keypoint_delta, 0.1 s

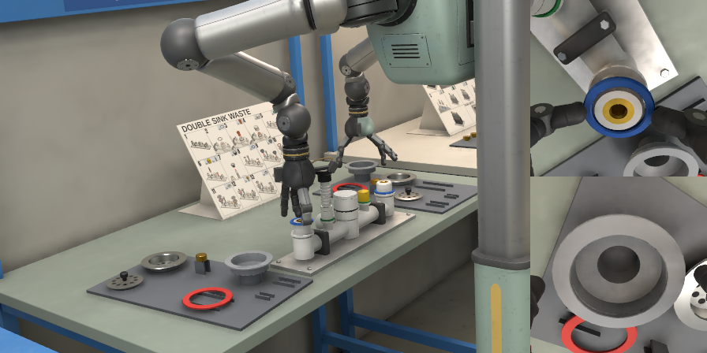R 252 573 2289, 0 100 0, 99 0 -15, 120, tips 0 -70 145, 23 102 129, 0 68 147, -23 103 129. L 36 535 1632, 0 100 -1, 19 -1 -98, 46, tips 0 33 130, 23 -87 142, 0 -30 131, -23 -85 142. Base. Camera 641, -2 25 97, 100 9 0

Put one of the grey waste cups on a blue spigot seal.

R500500500496500500504500499t500500500m500500500r500500500 L499502500497499515503499485t500496499i500495496m500506498r500500500 B500500500
